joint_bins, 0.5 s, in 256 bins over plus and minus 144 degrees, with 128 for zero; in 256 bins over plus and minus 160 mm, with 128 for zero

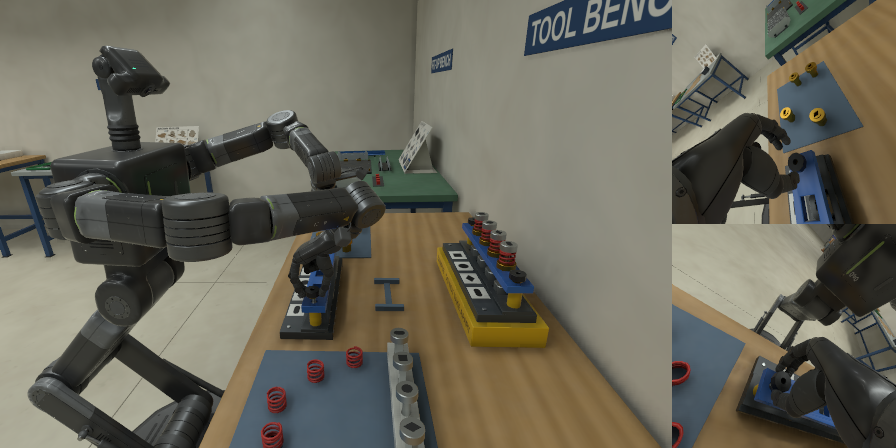R joints 96 25 -98 65 124 -110 -130, 470 -167 952, -1 2 -100, -99 13 2, 24, tips 15 28 124, 24 66 125, 6 67 125, -10 42 56, -22 42 51. L joints 110 19 -111 87 99 -112 168, 468 159 978, 0 0 -100, 25 -97 0, 41, tips 15 -19 124, 24 -75 125, 6 -75 125, -10 -40 66, -21 -39 60. Torso joints 280. Base. Camera 591 -853 1359, -9 93 -35, 100 8 -4

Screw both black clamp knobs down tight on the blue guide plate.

127 128 128 128 128 128 128 24 128 128 128 128 127 128 128 128 128 128 129 127 128 128 128 128 128 128 128 128 128 128 111 128 128 128 128 128 128 128 128 128 128 128 128 128 128 128 128 128 128 128
